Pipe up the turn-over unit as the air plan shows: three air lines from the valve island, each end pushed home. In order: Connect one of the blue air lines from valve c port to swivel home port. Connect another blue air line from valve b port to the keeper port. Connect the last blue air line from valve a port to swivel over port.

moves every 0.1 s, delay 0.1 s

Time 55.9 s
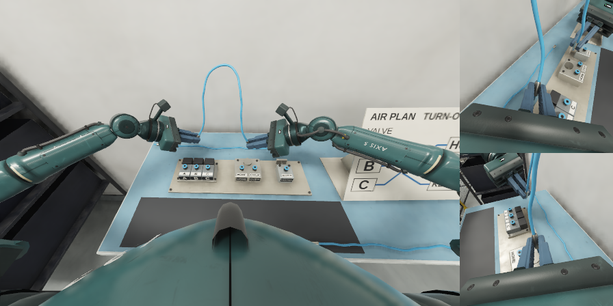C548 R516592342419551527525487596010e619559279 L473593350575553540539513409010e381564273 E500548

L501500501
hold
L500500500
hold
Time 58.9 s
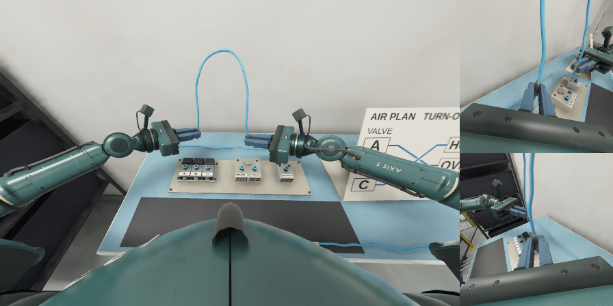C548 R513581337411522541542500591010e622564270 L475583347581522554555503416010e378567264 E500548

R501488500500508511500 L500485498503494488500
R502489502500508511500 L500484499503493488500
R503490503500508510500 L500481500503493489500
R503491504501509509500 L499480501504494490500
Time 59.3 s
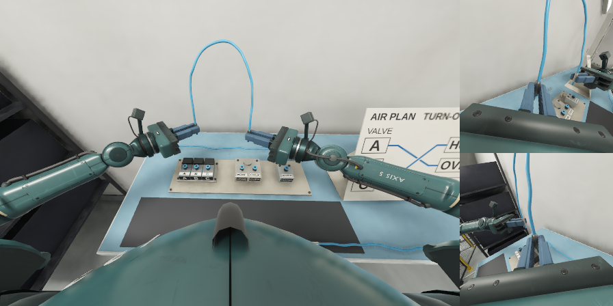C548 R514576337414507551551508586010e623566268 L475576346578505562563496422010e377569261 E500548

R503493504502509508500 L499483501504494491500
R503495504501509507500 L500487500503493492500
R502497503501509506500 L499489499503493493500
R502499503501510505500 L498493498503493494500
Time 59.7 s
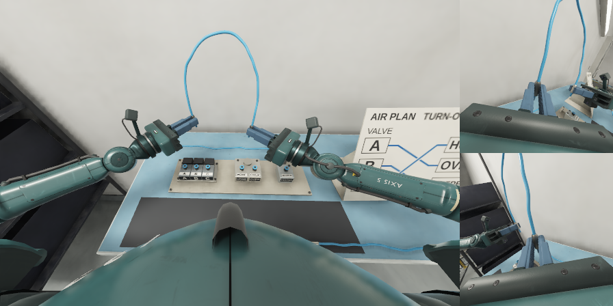C548 R515573338421496561560514578010e623565268 L475569347571491570569491428010e376566262 E500548

R502502502501510504500 L499498497503493495500
R502503501501510503500 L500501497502493496500
R501506500501509501500 L501504496501493497500e503503503
R500508499501509500500 L501508495500492499500
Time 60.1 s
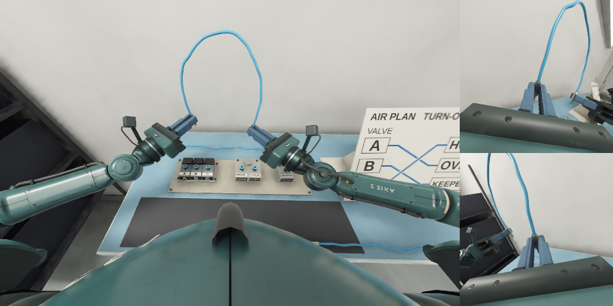C548 R516573339432490572571517569010e621568269 L474567346563483576575488435010e377568262 E500548

R499510497500510499500 L502512494499492501500
R500512496499510498500 L504516493498493502500
R498513496499509497500 L506519492498493503500
R497515496499509495500 L507521491498493505500
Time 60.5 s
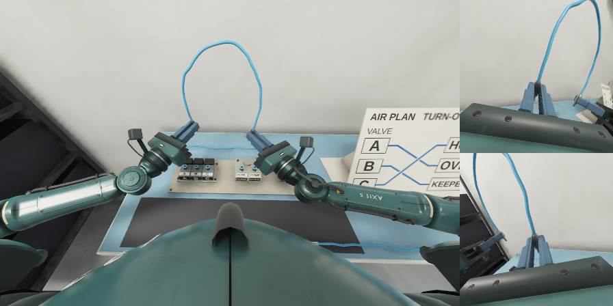C548 R516578338443491581580515558010e618572271 L475573343553485583582488445010e379571263 E500548

R495518493498508493500 L507524489496494507500
R494519491498508492500e488511507 L506526487495495508500
R493519490498507492500 L507527486495496508500
R493519489497505492500 L509526486495497508500
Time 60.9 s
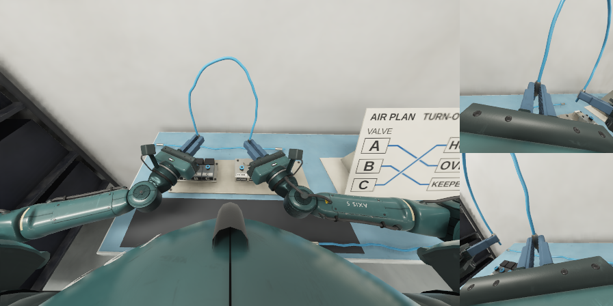C548 R514584336452497588587510548010e613578273 L477582339547492588588492453010e382575264 E500548

R494516491497504493500 L508521488496498507500
R495510493498502494500 L506514491497499505500
R497505496 L503508495498500503500
hold
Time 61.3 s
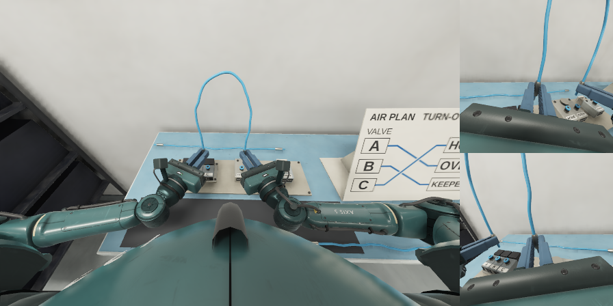C548 R511592332459506591591500541010e609582275 L481592333543504590590499457010e385580264 E500548

hold
hold
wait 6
R500501500
R499505501500501500500 L501504500
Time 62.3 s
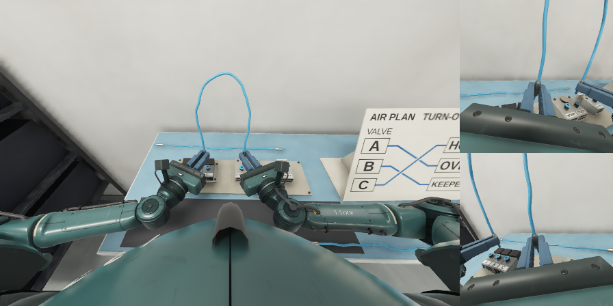C548 R511592331459506591591500542010e609582275 L481593333544505590590500456010e385580264 E500548

R499509501 L502508500
R499510501 L501510500
R499511501 L501509500
R499511501 L501509500
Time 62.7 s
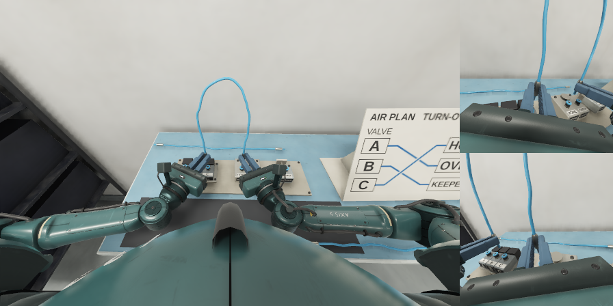C548 R511596332459506591591500541010e608584274 L482596333544505590590500456010e386581264 E500548

R499511500 L501509500
R499511500 L501509500e502502502
R500510500 L500509500
R500507500
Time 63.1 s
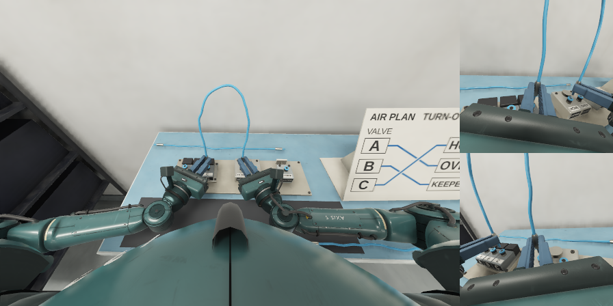C548 R511601332459506591591500541010e607585273 L482600333544505590590500456010e387582264 E500548

R500502500 L500502500
hold
L500500500
hold
hold
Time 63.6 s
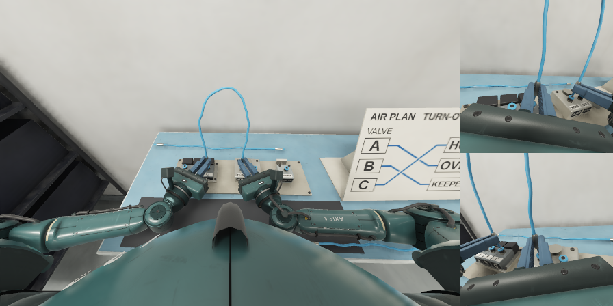C548 R511602332459506591591500541010e607586273 L482601333544505590590500456010e387583264 E500548

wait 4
L501501500
L501502500
L500503499
hold
L500502500
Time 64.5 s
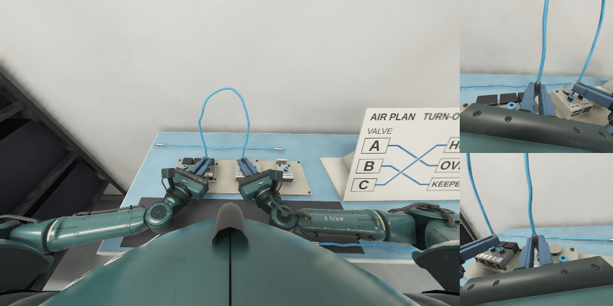C548 R511602332459506591591500541010e607586273 L482601333544505590590500456010e387583263 E500548

L501502501
L501502501
L500502500
L500502499
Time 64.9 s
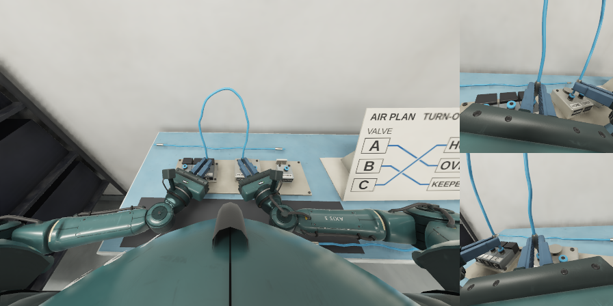C548 R511602332459506591591500541010e607586273 L482602333544505590590500456010e387583263 E500548

L500502499
L500502500
L500503500
L500503500
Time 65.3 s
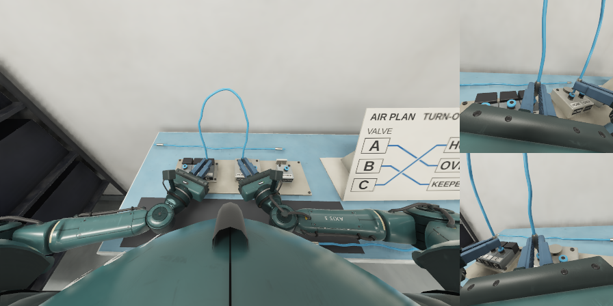C548 R511602332459506591591500541010e607586273 L482603333543504590590500456010e387584263 E500548

L501504500
L501505500
L501506500
L501499500500500500500
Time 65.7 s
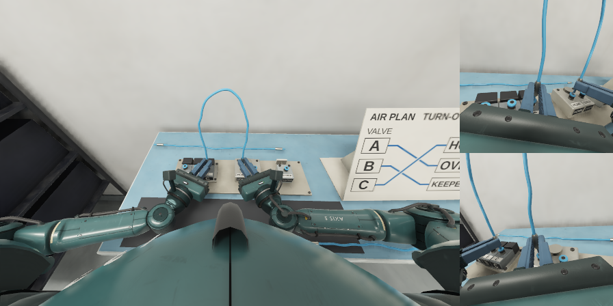C548 R511602332459506591591500541010e607586273 L482603333543504590590500457010e388584263 E500548

L501497500500500500500
hold
hold
hold
hold
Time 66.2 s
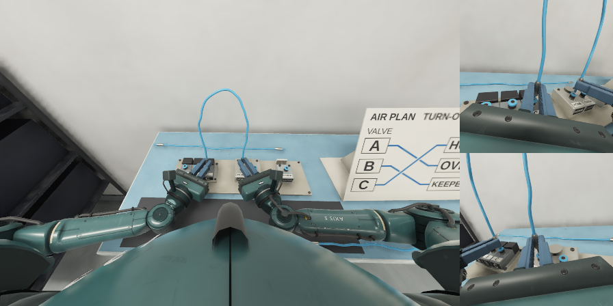C548 R511602332459506591591500541010e607586273 L482603333543504590590501457010e388584263 E500548

hold
L502500500
L502503500499501500500
L501506500
L501508500
L501508499
L502506499
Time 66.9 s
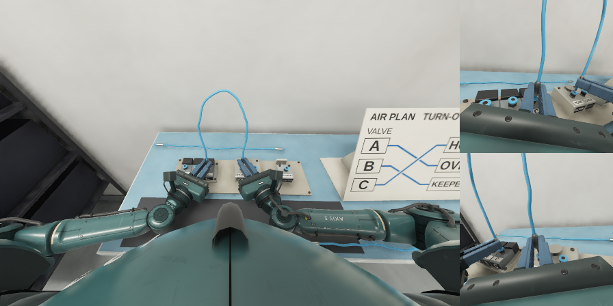C548 R511602332459506591591500541010e607586273 L482605333543504590590501457010e388584263 E500548

L502507500
L502508500
L502509500
hold
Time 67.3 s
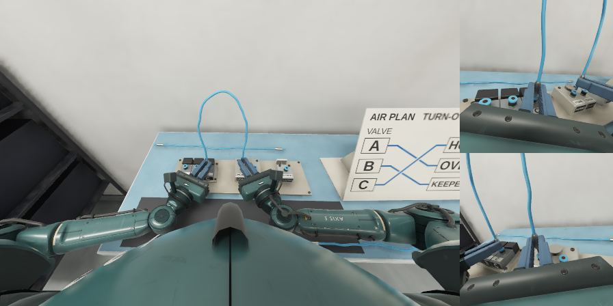C548 R511602332459506591591500541010e607586273 L482605333543503590590501457010e388585263 E500548

L502509500
L502508500
L502508500
L502509500
